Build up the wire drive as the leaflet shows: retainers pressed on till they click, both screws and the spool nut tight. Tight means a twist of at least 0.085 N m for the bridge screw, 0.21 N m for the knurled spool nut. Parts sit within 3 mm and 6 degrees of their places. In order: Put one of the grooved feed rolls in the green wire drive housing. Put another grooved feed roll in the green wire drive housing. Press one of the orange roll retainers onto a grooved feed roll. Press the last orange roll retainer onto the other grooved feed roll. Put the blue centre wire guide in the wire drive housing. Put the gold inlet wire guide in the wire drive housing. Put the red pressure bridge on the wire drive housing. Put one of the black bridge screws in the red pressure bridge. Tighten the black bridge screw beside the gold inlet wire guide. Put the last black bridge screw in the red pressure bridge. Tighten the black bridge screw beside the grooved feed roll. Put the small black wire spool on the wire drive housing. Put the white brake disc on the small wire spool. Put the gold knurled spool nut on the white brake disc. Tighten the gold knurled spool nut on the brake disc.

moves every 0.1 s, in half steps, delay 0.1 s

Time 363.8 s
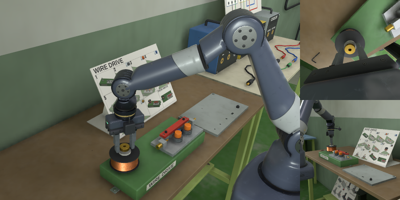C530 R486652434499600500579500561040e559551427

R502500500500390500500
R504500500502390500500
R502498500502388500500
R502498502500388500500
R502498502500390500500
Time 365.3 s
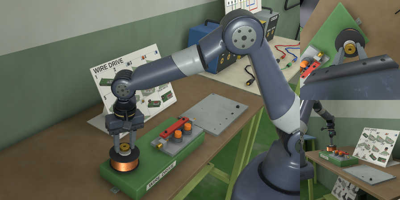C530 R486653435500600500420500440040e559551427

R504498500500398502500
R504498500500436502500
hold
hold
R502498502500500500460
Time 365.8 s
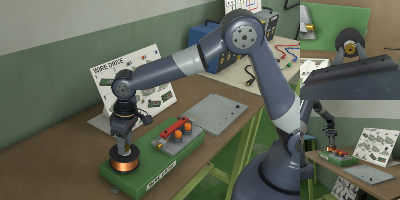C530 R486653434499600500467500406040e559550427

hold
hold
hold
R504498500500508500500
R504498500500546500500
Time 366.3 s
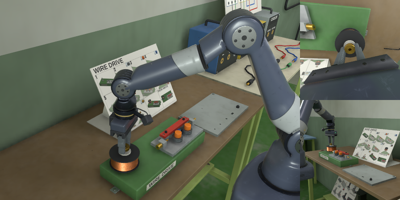C530 R486652434499600500467499406031e559551427

R504498500500588500500
R504498500500608500500
R504498500500610500500
R502498500500612500500
R502498500498612500500
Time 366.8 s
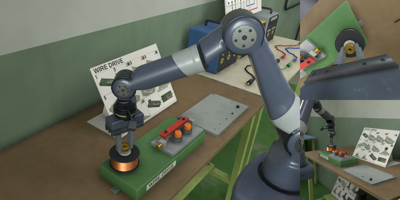C530 R486653434499600500407499463031e559550427

R502498500498612500500
R502498500500610500500
R502500500500610500500
R502500500498610500500
R502500500498612500500
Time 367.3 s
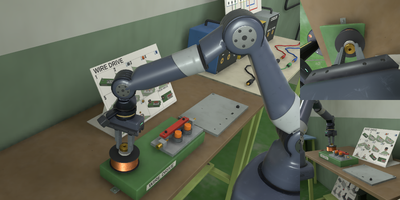C530 R486653434500600500421500562031e559551427

R502498500500610500500
R502498500498610500500
R502500500498612502500
R502500502500612502500
R502500502498610500500
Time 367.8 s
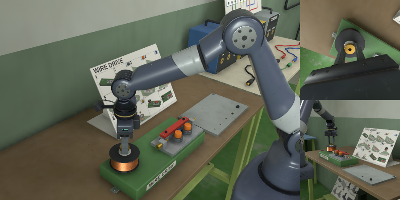C530 R486653434500600500513500599031e559551427

R502500502498612500500
R502500500500612502500
R502500502500612502500
R502500502500610502500
R502500502500612502500
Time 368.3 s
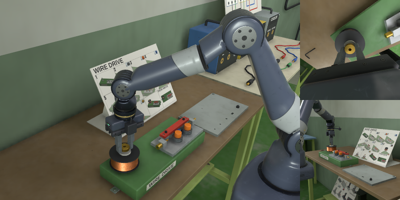C530 R486653434500600500592500538031e559551427

R502500502498610502500
R502500502498612502500
R502500502500610500500
R502500502500610500500
R502500502500610500500
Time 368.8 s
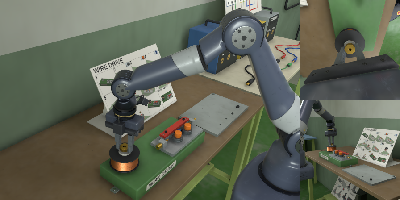C530 R486653434500600500580500439031e559551427

R504500502500610500500
R504500502500606500500
R504500502500566500500
R504500500500522500500
hold
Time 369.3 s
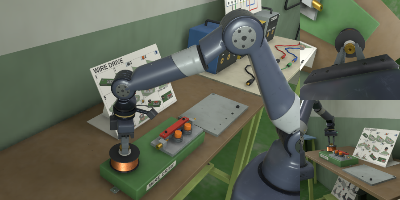C530 R486653434499600500511500401031e559551427

hold
R504500500500498500515
R504500502500498500509
hold
R502498500
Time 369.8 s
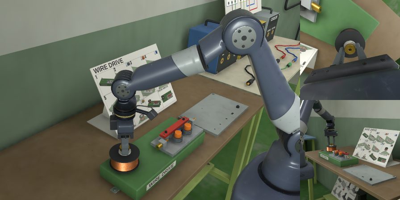C530 R486653435500600500511500401040e559551427

R502498498500492500500
R502498500500454500500
R502498500500414500500
R502498500500394500500
R502498500500390500500
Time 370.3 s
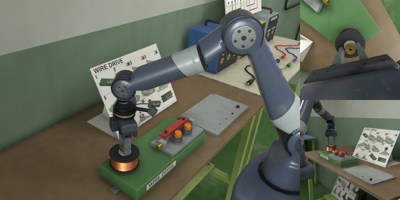C530 R486653434500600500552500415040e559551427

R502498500500388500500
R502498500500390502500
R502498500500388502500
R504498502500388500500
R504498502502390500500
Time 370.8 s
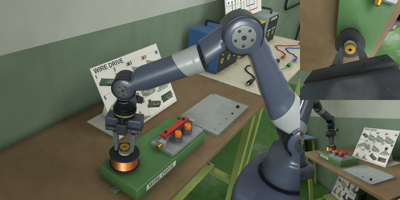C530 R486653434499600500600501503040e559551427

R502498500502390500500
R502498500500390500500
R502498500500390500500
R502498500500390500500
R502498500500388500500
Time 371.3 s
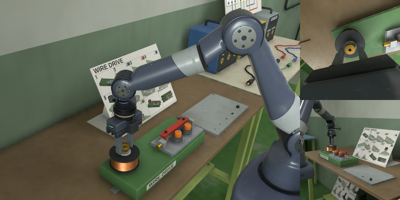C530 R486653434499600500549500587040e559551427

R504500502500390500500
R504498502502390500500
R502498500502388500500
R502498498500390500500
R504498500500390500500
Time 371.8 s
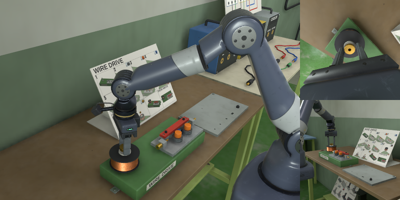C530 R486653434500600500448500586040e559551427

R504498502500390500500
R502498500500390500500
R502498500500388500500
R502498500502388502500
R502498500502390502500
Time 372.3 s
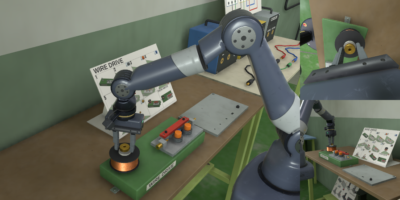C530 R486653434500600500400500499040e559551427

R504498500500388500500
R504500500500388500500
R502500502500390500500
R502498500500396500500
R502498500500434500500
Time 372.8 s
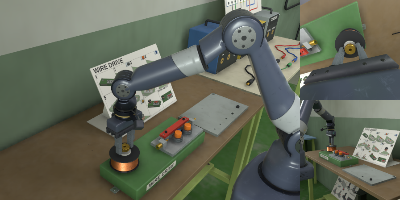C530 R486653434500600500450500413040e559551427

hold
hold
R502498500500500502460
hold
R504498502
